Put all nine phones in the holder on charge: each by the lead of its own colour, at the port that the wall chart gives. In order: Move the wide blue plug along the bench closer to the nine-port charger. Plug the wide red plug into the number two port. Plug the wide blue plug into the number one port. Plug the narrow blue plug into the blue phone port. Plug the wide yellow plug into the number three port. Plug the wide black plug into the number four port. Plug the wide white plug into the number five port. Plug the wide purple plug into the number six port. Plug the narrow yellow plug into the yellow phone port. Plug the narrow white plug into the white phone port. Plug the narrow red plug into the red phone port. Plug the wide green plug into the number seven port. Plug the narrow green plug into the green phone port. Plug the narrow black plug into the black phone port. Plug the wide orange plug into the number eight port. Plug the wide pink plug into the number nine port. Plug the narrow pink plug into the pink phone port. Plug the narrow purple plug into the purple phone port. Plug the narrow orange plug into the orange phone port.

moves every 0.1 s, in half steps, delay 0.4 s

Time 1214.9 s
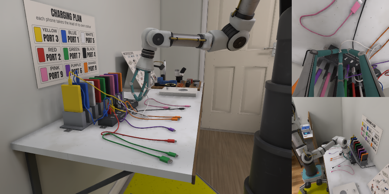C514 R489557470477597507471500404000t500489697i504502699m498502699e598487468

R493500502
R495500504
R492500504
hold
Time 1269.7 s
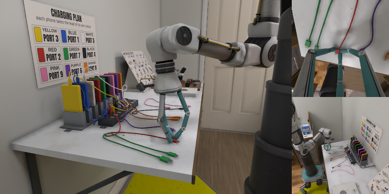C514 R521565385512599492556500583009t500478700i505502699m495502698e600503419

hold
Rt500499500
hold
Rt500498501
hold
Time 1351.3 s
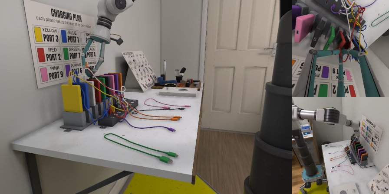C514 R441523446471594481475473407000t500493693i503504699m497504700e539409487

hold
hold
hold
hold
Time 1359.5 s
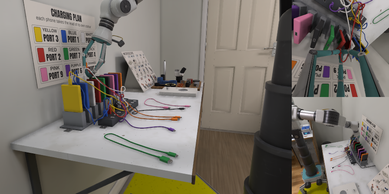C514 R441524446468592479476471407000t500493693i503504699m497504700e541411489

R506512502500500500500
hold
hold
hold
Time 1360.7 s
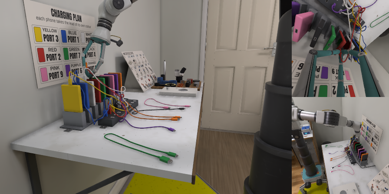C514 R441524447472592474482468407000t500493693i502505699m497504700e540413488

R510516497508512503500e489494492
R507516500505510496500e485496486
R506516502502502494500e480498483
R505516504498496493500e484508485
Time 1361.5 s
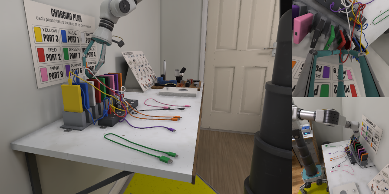C514 R441524446468592479477471407000t500493693i502505699m497504700e540410488

hold
hold
R509518502
hold
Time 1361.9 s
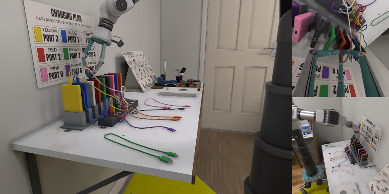C514 R441524447469592476480469407000t500493693i502505699m497504700e541411488

R510520500
R509522502
hold
hold
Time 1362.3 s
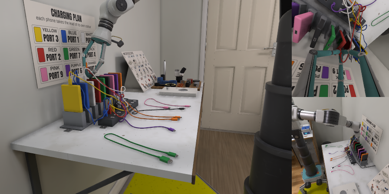C514 R441524446469592476480469407000t500493693i502505699m496504700e541411488

R508522503499496494500
R508524503499492492500
R506524505497488490500
R505522504494490491500
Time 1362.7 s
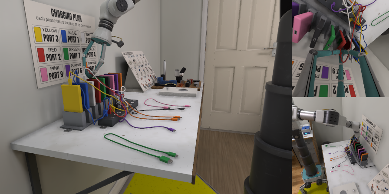C514 R441524446469592476480469407000t500493693i502505699m496504700e541411488

R509520504496498499500
R512520504497508508500
R516520502503516512500
R515520496509518512500
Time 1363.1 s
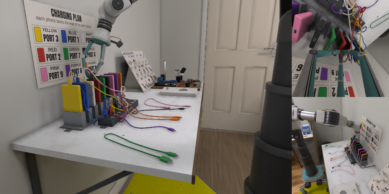C514 R441525446473593473484468407000t500494693i502505699m496504700e539413487

R512518494512518504500e495504496
R508518496511512496500e488512489
R507518500504504491500
R505518504497494490500
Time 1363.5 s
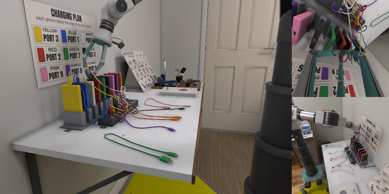C514 R441525446465591477479469407000t500493693i502505699m496505700e542412490

R506518505493490492500
R506518505494492495500
R509518504497494498500
R508518503498498499500
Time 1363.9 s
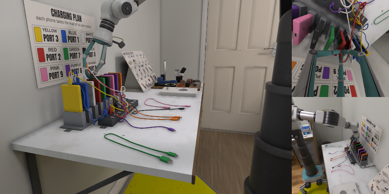C514 R441525446467592480476472407000t500493693i502505699m496504700e541412489

hold
hold
R508520503
R508524503
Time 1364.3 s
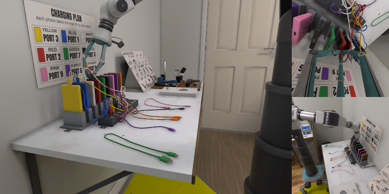C514 R441525446469592476480469407000t500494693i502505699m496504700e541413489

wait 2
R506518502
R506514502
R504510501
R504506501
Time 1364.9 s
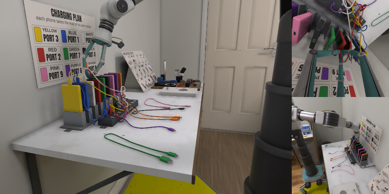C514 R441525446469592476480469407000t500494693i502505699m496504700e541414489

R504502501
R503498500
hold
hold
hold
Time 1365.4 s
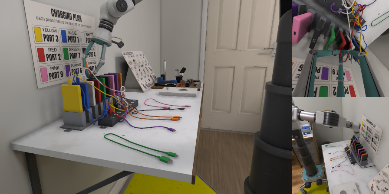C514 R441525446469592476479469407000t500493693i502505699m496504700e541413489

hold
R503502502
R503504502
hold
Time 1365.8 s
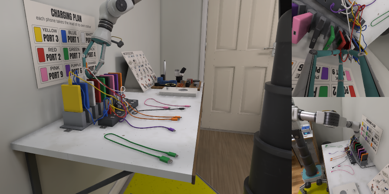C514 R441525446470592476479469407000t500493693i502504699m496504700e541413489

hold
Rt500492500i512504500m490504499
Rt500488500i513504500m488505499
Rt500486501
Rt500493501i508503501m490504501
Rt500499504i502501501m497501501
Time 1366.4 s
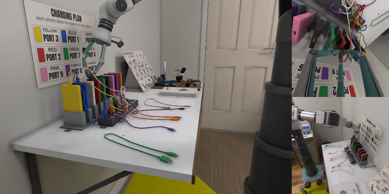C514 R441525446470592476479469407004t500489693i505506698m494505699e541413489

Rt500501504m500500501
Rt500500503m502500500
Rt500499502
hold
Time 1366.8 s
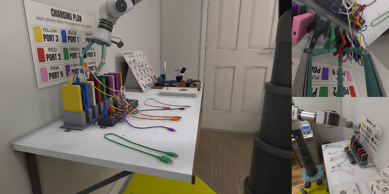C514 R441525446470592476479469407026t500479696i516509700m483509700e541413489

Rt500499501
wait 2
R504486501
R504472501
R503458502e502474501
R508450503
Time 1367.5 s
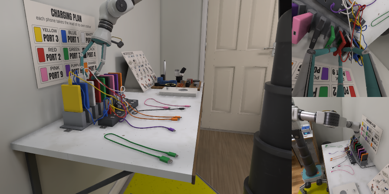C514 R441525446470592476479469407026t500478699i516509700m485509699e541413489

R514436505
R524424501501502498500
R550424480501510496500
R573432452499518492500e524450515
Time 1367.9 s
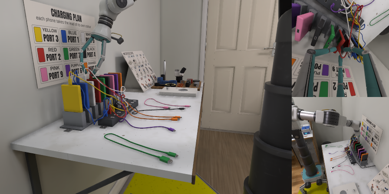C514 R441519446470592476479469407026t500478699i516509700m485509699e543409490

R588450429500526487500e517452508
R592466414499532484500e504460498
R586488412500538483500
R572504414499540482500
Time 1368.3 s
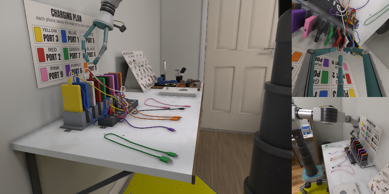C514 R450505442471593478472470409026t500478699i516509700m485509699e548401494

R560520420500542480500
R550530423500542480500
R542536427500544480500
R539538427499544482500
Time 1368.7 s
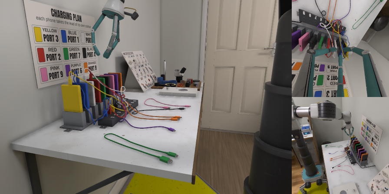C514 R462502429475595484453473416026t500478699i516509700m485509699e548396494

R537540430499544482500e441520446
R537540430499542482500
R539542432500542480500
R537540430500542480500
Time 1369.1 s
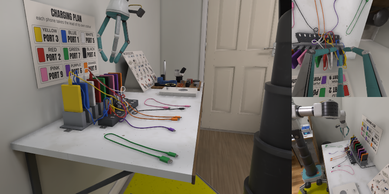C514 R470508416483598489430480431026t500478699i516509700m485509699e540398487

R537542433502542481500
R537542433500542483500
R537544433500542483500e459536444
R539544434499544482500e462534444
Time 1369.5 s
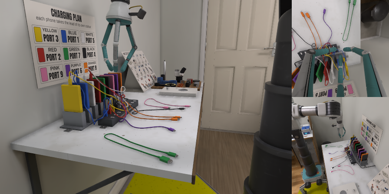C514 R478516403493600493412491454026t500478699i516509700m485509699e531402478

R542546434499544482500e465542444
R542548437499542482500e470544447
R544552438499542482500
R544554441500542483500
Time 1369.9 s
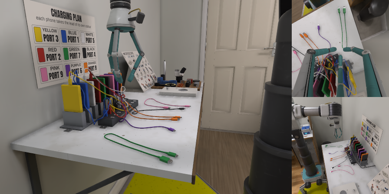C514 R484522393501600494403500475026t500478699i516509700m485509699e524408469

R544556441500542483500
R545558439502542481500
R547558440499542482500
R546558442499544482500
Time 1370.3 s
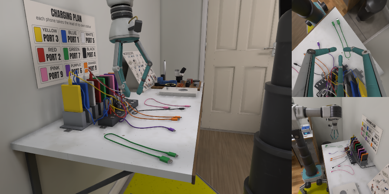C514 R492532380512599492401512504026t500478699i516509700m485509699e519415461

R546562445499544482500e496560459
R545566446500542483500
R541572456499536484500
R535572464500532487500
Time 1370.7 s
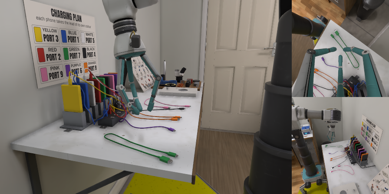C514 R499540371520597489406522525026t500478699i516509700m485509699e517426454

R527576478498526489500
R520574487499520492500
R514556495501512496500
hold
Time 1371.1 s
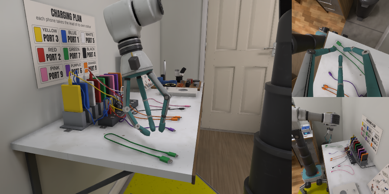C514 R507553361527595483418532548026t500478699i516509700m485509699e518436448

hold
hold
hold
Rt500504500i496498500m504497500
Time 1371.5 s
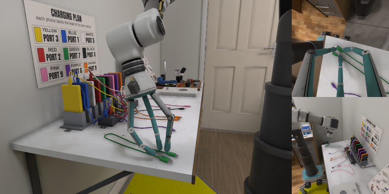C514 R509562360529594481423534553026t500478699i516509700m485509699e520444445

hold
hold
Rt500501500
hold
hold
